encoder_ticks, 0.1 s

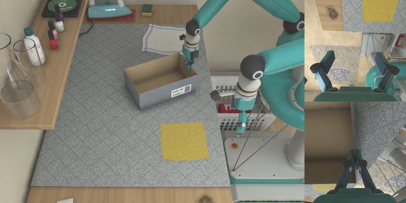R joints -9 50 89 -27 47 93, 549 -126 98, 0 0 -100, -90 -43 0, 2. L joints 15 14 87 -20 75 -11, 447 398 323, 0 0 -100, -1 -100 0, 96. Torso joints 537. Camera 738 1081 1151, 0 -68 -74, -100 0 1
1949,2617,3060,1738,2588,3106,2,2220,2204,3033,1820,2903,1923,96,537

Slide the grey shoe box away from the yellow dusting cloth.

1947,2613,3059,1741,2594,3104,30,2216,2259,3021,1821,2888,1872,96,537
